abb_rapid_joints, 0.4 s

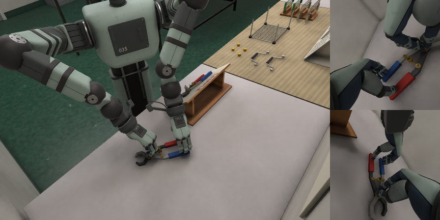R joints 118 30 39 115 18 15 -56, 481 -84 36, 1 0 -100, 75 66 1, 2, tips 11 30 104, 15 40 105, 4 48 105, -10 48 102. L joints 121 -4 37 106 36 19 6, 507 19 26, 0 1 -100, -99 13 0, 37, tips 12 -14 105, 18 -64 105, 3 -64 105, -10 -65 102. Torso joints 729. Base. Camera 966 -157 675, -69 21 -69, 39 92 -11
T_ROB_R: MoveAbsJ [117.8,29.7,39.4,115.5,18.1,14.6,-55.5], vmax, fine, tool0;
T_ROB_R: g_MoveTo 1.6;
T_ROB_R: Set_thumb [11.1,29.7,104.0];
T_ROB_R: Set_index [15.3,40.2,104.6];
T_ROB_R: Set_middle [3.9,47.6,105.2];
T_ROB_R: Set_ring [-10.2,48.0,101.8];
T_ROB_L: MoveAbsJ [121.0,-4.1,37.5,105.5,35.7,19.1,6.5], vmax, fine, tool0;
T_ROB_L: g_MoveTo 37.4;
T_ROB_L: Set_thumb [12.4,-13.9,104.6];
T_ROB_L: Set_index [17.6,-64.0,105.4];
T_ROB_L: Set_middle [3.4,-63.9,105.4];
T_ROB_L: Set_ring [-10.4,-64.8,102.2];
Set_torso [729.3];
Set_base [0.0,0.0,0.0];

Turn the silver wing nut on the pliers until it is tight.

T_ROB_R: MoveAbsJ [117.9,29.6,39.4,115.3,18.4,14.3,-55.2], vmax, fine, tool0;
T_ROB_R: g_MoveTo 7.6;
T_ROB_R: Set_thumb [11.1,26.1,103.9];
T_ROB_R: Set_index [18.5,44.5,104.7];
T_ROB_R: Set_middle [3.4,51.9,104.9];
T_ROB_R: Set_ring [-10.3,51.5,101.1];
T_ROB_L: MoveAbsJ [119.8,-4.5,36.9,105.0,35.5,19.3,6.3], vmax, fine, tool0;
T_ROB_L: g_MoveTo 39.2;
T_ROB_L: Set_thumb [14.4,-14.9,104.6];
T_ROB_L: Set_index [17.8,-68.8,105.4];
T_ROB_L: Set_middle [3.5,-64.5,105.3];
T_ROB_L: Set_ring [-10.4,-64.7,102.2];
